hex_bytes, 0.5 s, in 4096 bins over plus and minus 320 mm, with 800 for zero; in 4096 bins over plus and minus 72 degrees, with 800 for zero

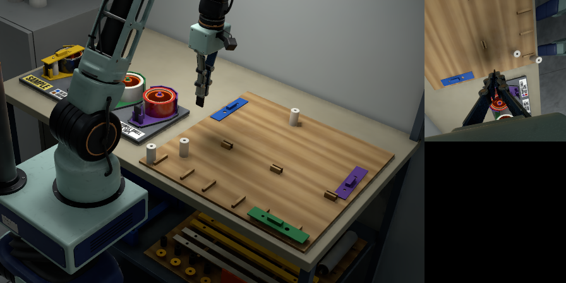R 27 791 1387, -6 100 -1, -61 -5 -79, 3. Base. Camera 954, 4 57 82, 100 -7 0

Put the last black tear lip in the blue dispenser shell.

48A88681F79479F7F1FFF800800800
